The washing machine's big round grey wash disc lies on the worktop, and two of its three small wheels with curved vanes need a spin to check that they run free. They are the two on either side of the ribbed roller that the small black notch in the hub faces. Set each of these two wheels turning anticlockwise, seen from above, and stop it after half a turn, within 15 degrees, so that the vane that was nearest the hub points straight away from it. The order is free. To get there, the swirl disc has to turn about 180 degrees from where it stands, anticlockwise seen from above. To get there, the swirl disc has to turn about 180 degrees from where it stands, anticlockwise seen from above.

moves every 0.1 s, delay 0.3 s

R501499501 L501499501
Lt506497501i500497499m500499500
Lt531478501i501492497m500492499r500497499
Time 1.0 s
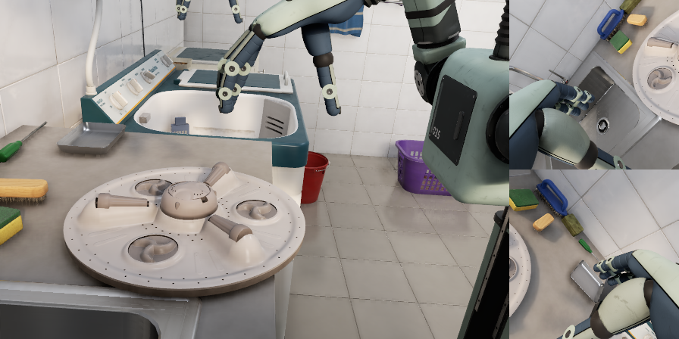C524 R483517452501600501400501504081t513490603i518589604m503589605r489590602e573476480 L507526352500600500600500497081t513510603i518411604m503411605r489410602e581472393

R502500500 Lt549452489i503479488m500481496r499489496
Lt543430472i504473481m500470487r497477487
Lt511424460i504477481m500471483r496474483
Lt490445468i502486486m500484489
Lt482470482i501497497m500492493r499492493
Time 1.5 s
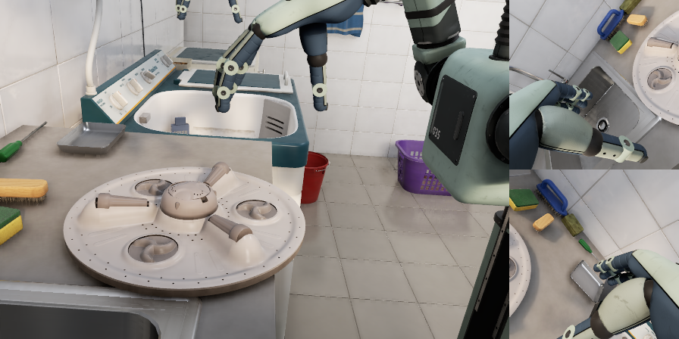C524 R483517452501600501400501504081t513490603i518589604m503589605r489590602e573476480 L507526353500600500600500497072t552482601i519398598m503397603r489403600e581472393

Lt488491496i499501501r499497497
Lt494504505i494521516m500518512r500508507
Lt493518510i492549523m500563513r502542517
Lt486529509i494567517m501585484r505576500
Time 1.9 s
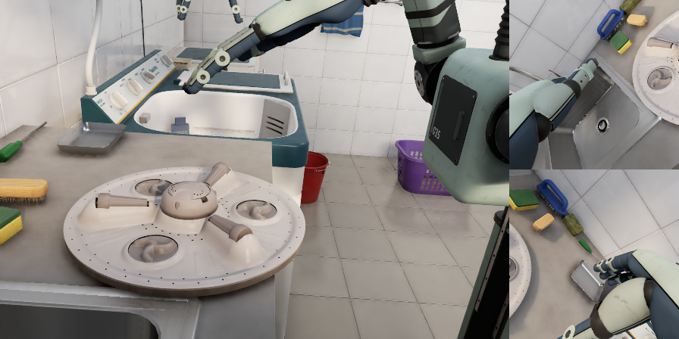C524 R483517452501600501400501504081t513490603i518589604m503589605r489590602e573476480 L507526353500600500600500497025t552416564i522382585m503375589r486381585e581472393

Lt476537501i497554506m502566464r506574467
Lt476530496i500532498m502530465r504544455
Lt483521494i501515497m501506485
Lt491510497m500502494
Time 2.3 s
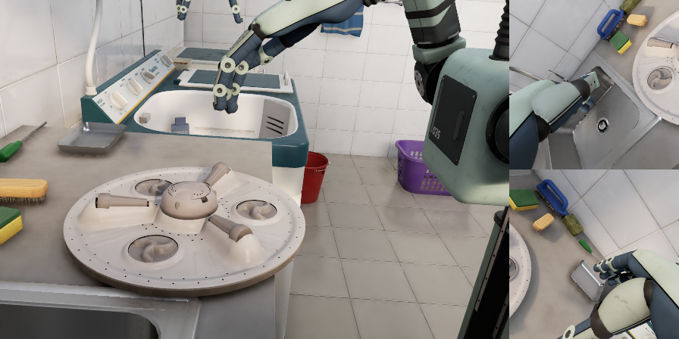C524 R483517452501600501400501504081t513490603i518589604m503589605r489590602e573476480 L507526353500600500600500497000t539435574i514436608m504449592r489440597e581472393

Lt497503497m500501495
L496504506t498503499m500500496r500500499
L487512514500501500500t499502499
L477521523
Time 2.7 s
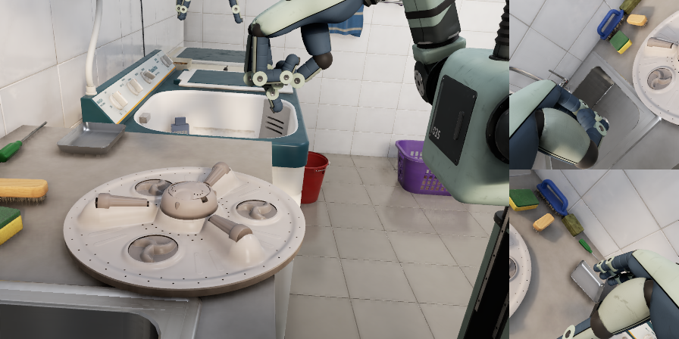C524 R483517452501600501400501504081t513490603i518589604m503589605r489590602e573476480 L507526353500600500600500497000t519461569i515459605m505463566r492466556e581472393

L471526528500501500500
L469528530
L469529530500501501500e480512510
L470530531e481512507
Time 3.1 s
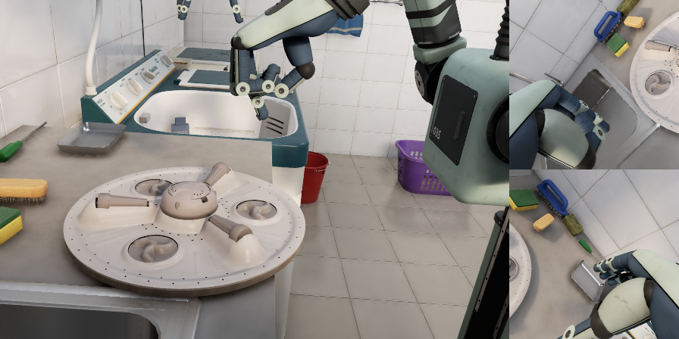C524 R483517452501600501400501504081t513490603i518589604m503589605r489590602e573476480 L500532359500600500600500495000t518463567i515459605m505463563r492466556e575475397

L471531530500502500500e481510502
L471532529e482509496
L471533527500501501500e482508491
L473536526500501501500e480510488
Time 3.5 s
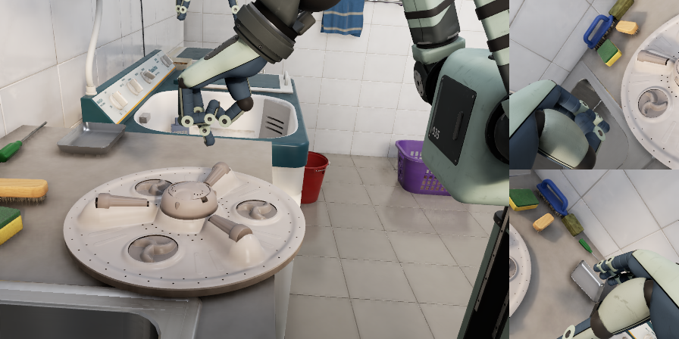C524 R483517452501600501400501504081t513490603i518589604m503589605r489590602e574476480 L487545371500600500600500494000t518463567i515459605m505463563r492466556e567480400

L475537525e477513490
L481536520500501501500e477514491
L488533513500502501500e480514494
L495522506
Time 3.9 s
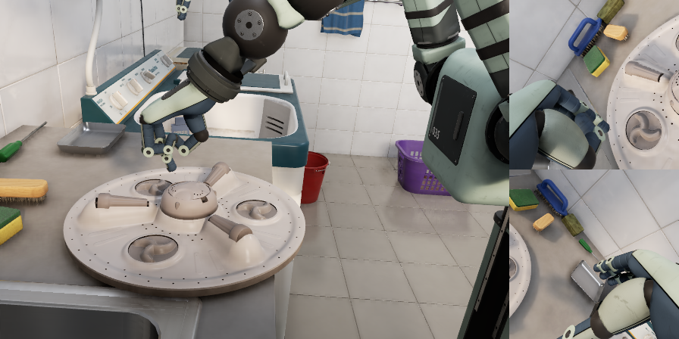C524 R483517452501600501400501504081t513490603i518589604m503589605r489590602e574476480 L474560382500600500600500492000t518463567i515459605m505463563r492466556e559484396

L499509502
R502499501 L501501501
hold
hold
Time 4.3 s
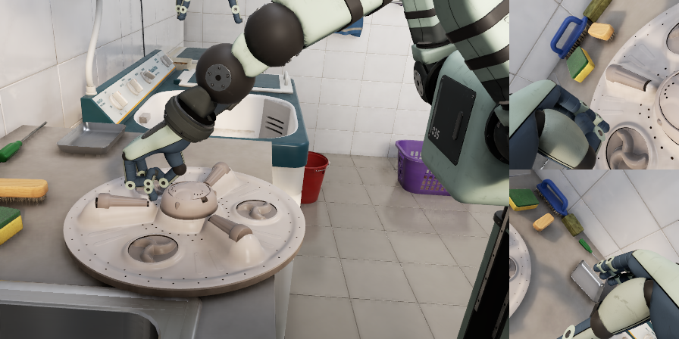C524 R483517452501600501400501504081t513490603i518589604m503589605r489590602e574476480 L469572386500600500599500490000t518463567i515459605m505463563r492466556e554488394

L501499500
hold
L502498500
hold
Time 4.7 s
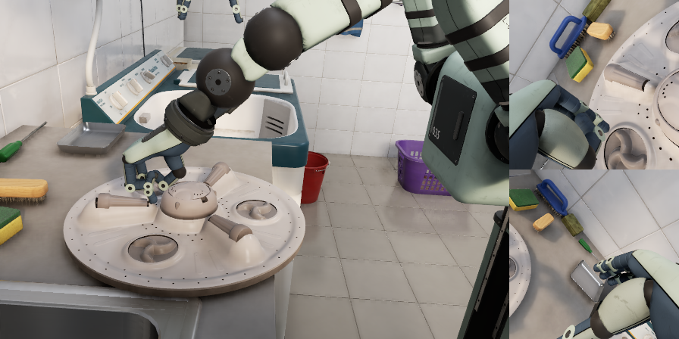C524 R483517452501600501400501504081t513490603i518589604m503589605r489590602e574476480 L469572386500600500599500490000t518463567i515459605m505463563r492466556e554488394

hold
hold
L501502500
L500515500
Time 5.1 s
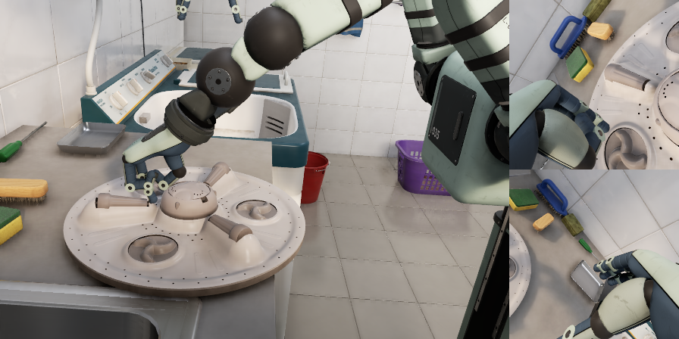C524 R483517452501600501400501504081t513490603i518589604m503589605r489590602e574476480 L470572386500600500599500490000t518463567i515459605m505463563r492466556e554488394

L499529499
L499531499
L500524499
L500514499
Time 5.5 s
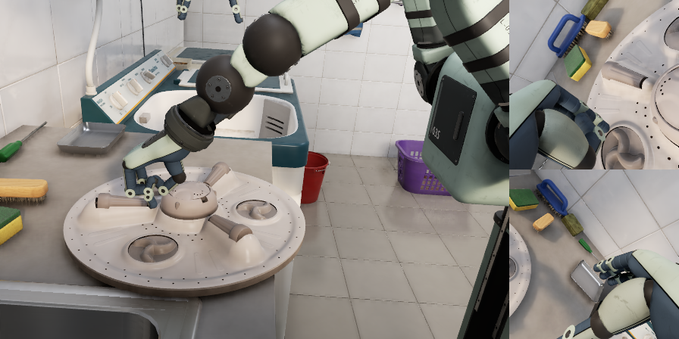C524 R483517452501600501400501504081t513490603i518589604m503589605r489590602e574476480 L469578386500600500599500490000t518463567i515459605m505463563r492466556e551490394

L498508499
L493503495
L490501491
L490499487
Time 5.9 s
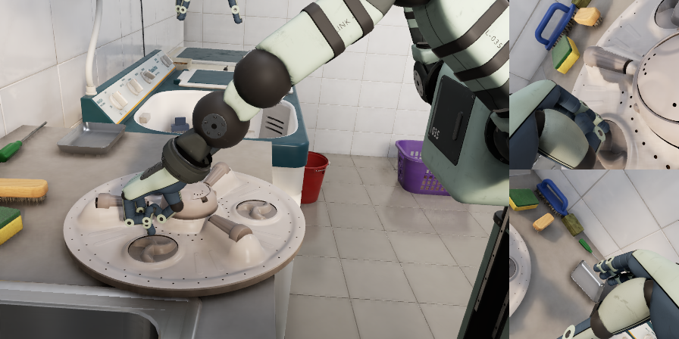C524 R483517452501600501400501504081t513490603i518589604m503589605r489590602e574476480 L468585386500600500599500490000t518463567i515459605m505463563r492466556e548494394

L494499484
L499499483
L505499483
L510499485
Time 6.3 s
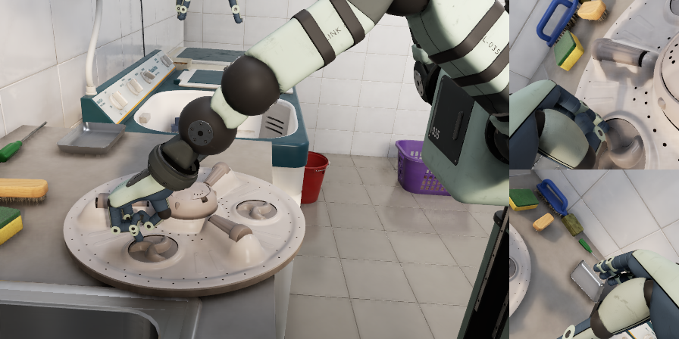C524 R483517452501600501400501504081t513490603i518589604m503589605r489590602e574476480 L464586381500600500599500490000t518463567i515459605m505463563r492466556e545496389

L513499488
L516499493
L518499497
L516499501
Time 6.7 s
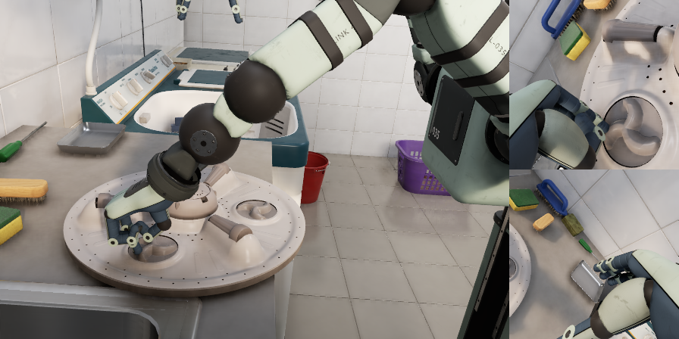C524 R483517452501600501400501504081t513490603i518589604m503589605r489590602e574476480 L467586374500600500599500490000t518463567i515459605m505463563r492466556e546495386

L513499504
L508500504
L505498503
L503494502
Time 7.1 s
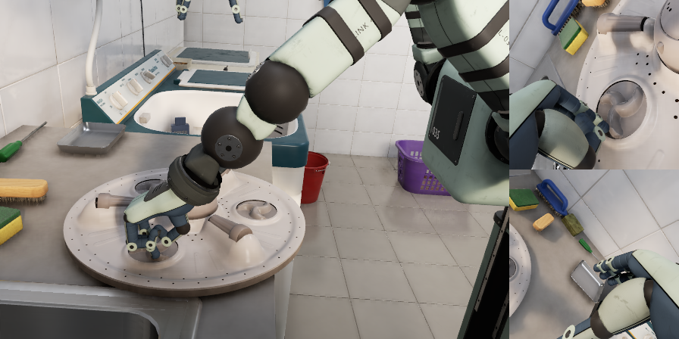C524 R483517452501600501400501504081t513490603i518589604m503589605r489590602e574476480 L474586374499600500599501490000t518463567i515459605m505463563r492466556e549492387

L502487502
L506478505
L512471511
L523472522
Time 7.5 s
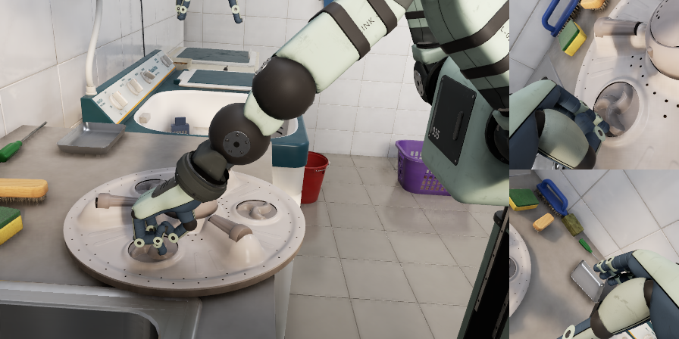C524 R483517452501600501400501504081t513490603i518589604m503589605r489590602e574476480 L475584375500600500599500490000t518463567i515459605m505463563r492466556e550490388

L531478531e532480518
L537486537e534480514
L538492538e534481506
L538497538e531484500
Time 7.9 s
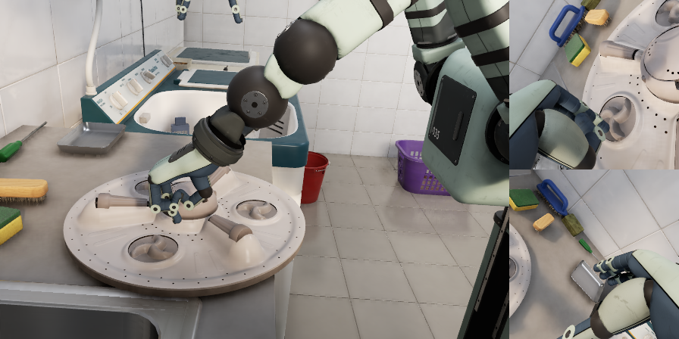C524 R483517452501600501400501504081t513490603i518589604m503589605r489590602e574476480 L482573383499600500599501490000t518463567i515459605m505463563r492466556e561482394

L537500537e527487496
L533502532e520491493
L526502525e512494492
L515502514e504497495
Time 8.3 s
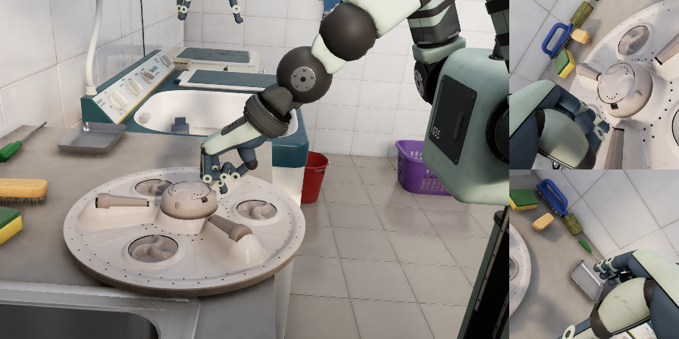C524 R483517452501600501400501504081t513490603i518589604m503589605r489590602e574476480 L497571399499600500600501490000t518463567i515459605m505463563r492466556e575475396

Le499499498
L501500501
hold
L501502500
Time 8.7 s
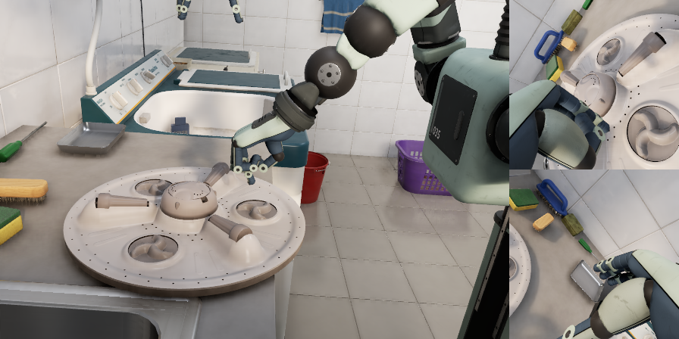C524 R483517453501600501400501504081t513490603i518589604m503589605r489590602e573476480 L504572405499600500600501490000t518463567i515459605m505463563r492466556e579473394

L501514499e486505498
L501527499e473510493
L501530499e472511494
L500524499
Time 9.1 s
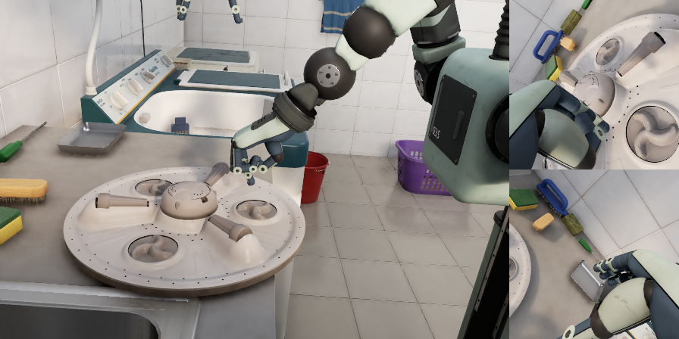C524 R483517452501600501400501504081t513490603i518589604m503589605r489590602e573476480 L504574405499600500600501490000t518463567i515459605m505463563r492466556e577474393

L502515499
L506508499
L512503498
L516501499
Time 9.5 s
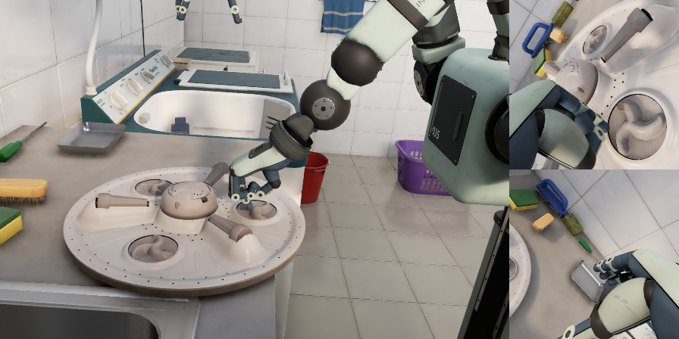C524 R483517452501600501400501504081t513490603i518589604m503589605r489590602e573476480 L504585405500600500599500490000t518463567i515459605m505463563r492466556e568478392

L518500502
L517499507e506497501
L514499512e503498498
L510499515e502500502
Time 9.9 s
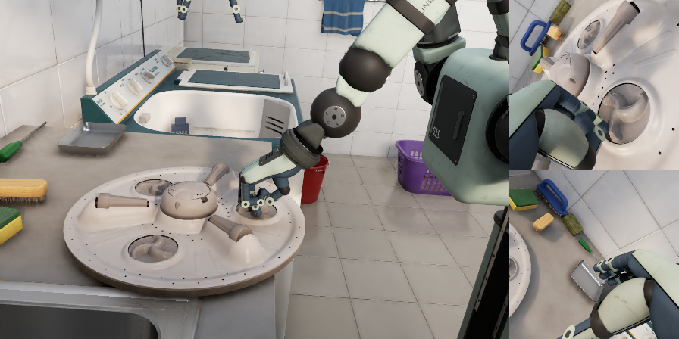C524 R483517452501600501400501504081t513490603i518589604m503589605r489590602e574476480 L509586405499600500599501490000t518463567i515459605m505463563r492466556e570477393

L506500516e499502504
L501499517e495503502
L495499517e492504501
L492499514e489505500
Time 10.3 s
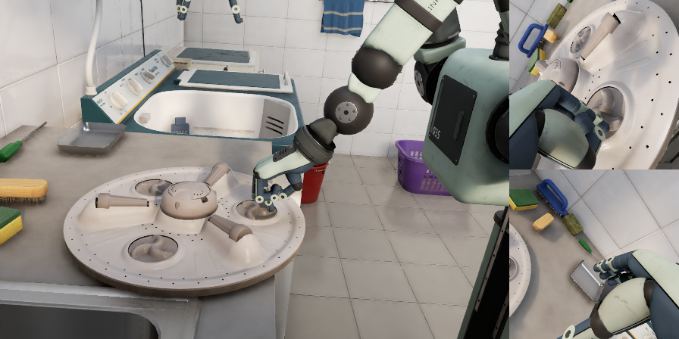C524 R483517452501600501400501504081t513490603i518589604m503589605r489590602e573476480 L513586411500600500599500490000t518463567i515459605m505463563r492466556e571476394

L491500510e488505497
L491499506500500500500e489505494
L493500503e492504496
L496498501e496502498
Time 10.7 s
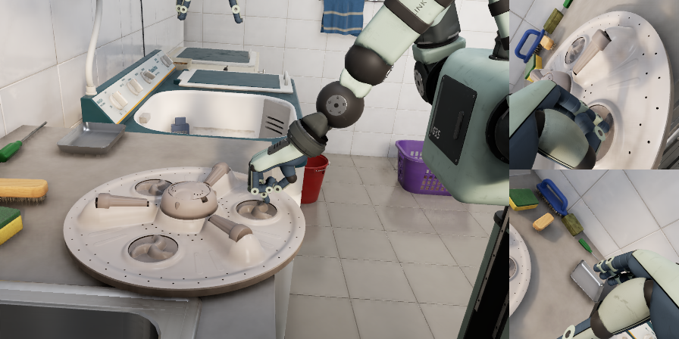C524 R483517453501600501400501504081t513490603i518589604m503589605r489590602e573476480 L510586416500600500599500490000t518463567i515459605m505463563r492466556e568478393

L499493500e501499498
L501486500e508495495
L503473498e518489489
L504461495e527485482
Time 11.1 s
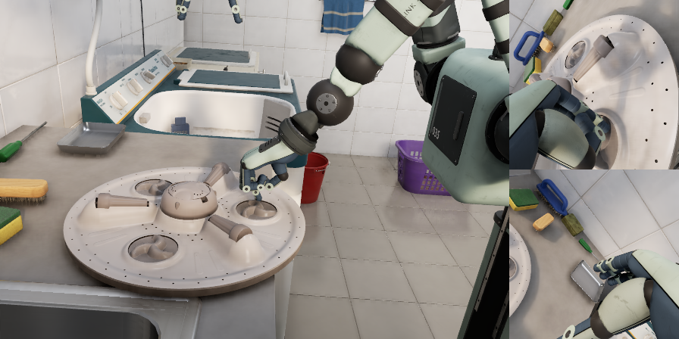C524 R483517452501600501400501504081t513490603i518589604m503589605r489590602e574476480 L508585417500600500599500490000t518463567i515459605m505463563r492466556e567478392

L505452489e530484468
L507450482e526489452
L509452474e520496437
L511456467e511508425
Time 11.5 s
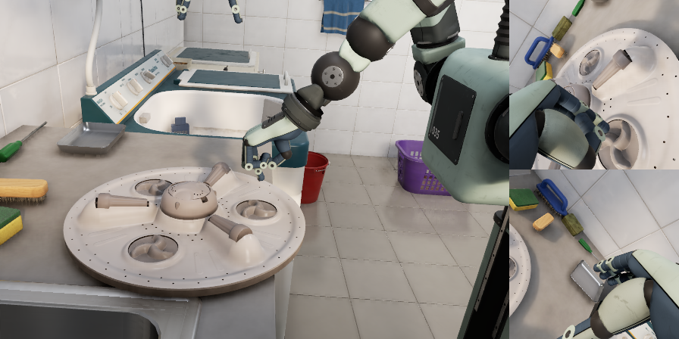C524 R483517453501600501400501504081t513490603i518589604m503589605r489590602e574476480 L509571415500600500600500490000t518463567i515459605m505463563r492466556e577473384

L512462463e505519423
L511470465e501524434
L507483478e500516462
L503493493
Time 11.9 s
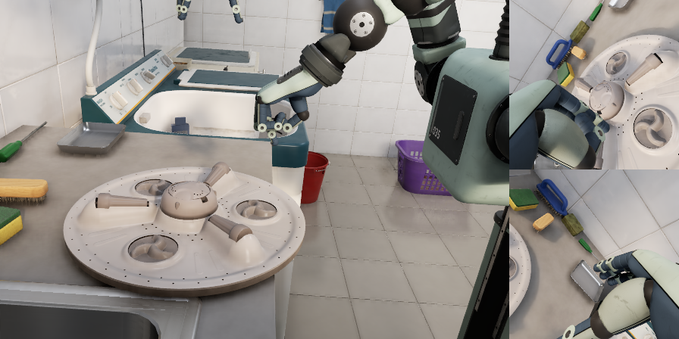C524 R483517452501600501400501504081t513490603i518589604m503589605r489590602e573476480 L513552403500600500600500490000t518463567i515459605m505463563r492466556e584475355

hold
L501499503
Li500501500
Lt499500507i499494502m500500503r500500501
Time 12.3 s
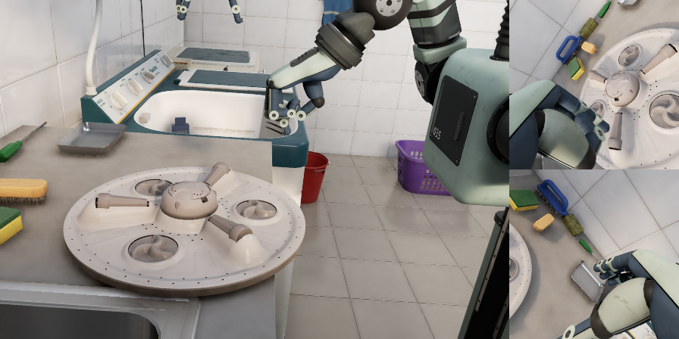C524 R483517452501600501400501504081t513490603i518589604m503589605r489590602e573476480 L514548397500600500600500490000t518463567i515459605m505463563r492466556e585479346

Lt498506523i499478504m499499517r500501511
Lt496526535i501463502m498476537r499494531
Lt496545529i503463499m498454538r498463545
Lt497542514i501472496m499455524r497449536
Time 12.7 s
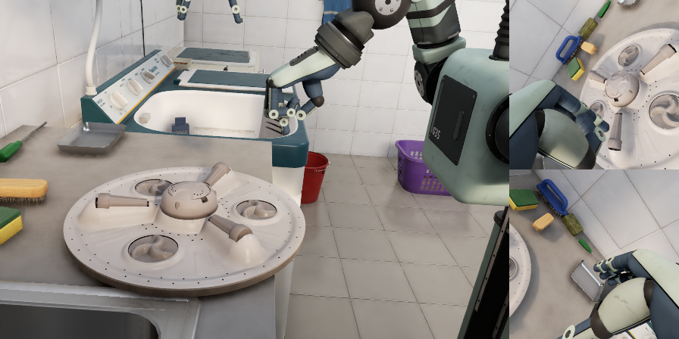C524 R483517452501600501400501504081t513490603i518589604m503589605r489590602e573476480 L515548397500600500600500490000t517463575i514453607m505464568r492467558e585479346

Lt499525502i503483496m500470507r499455516
Lt499510498m500484500
Lr500487498
hold
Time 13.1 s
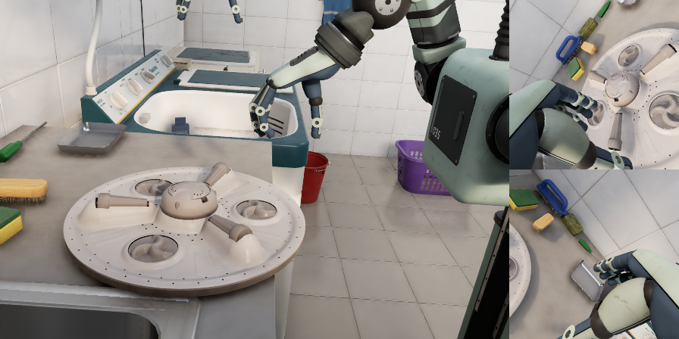C524 R483517452501600501400501504081t513490603i518589604m503589605r489590602e573476480 L514548397500600500600500490077t513507604i516415606m503419606r489422604e585479346

Lr500495499
hold
hold
hold
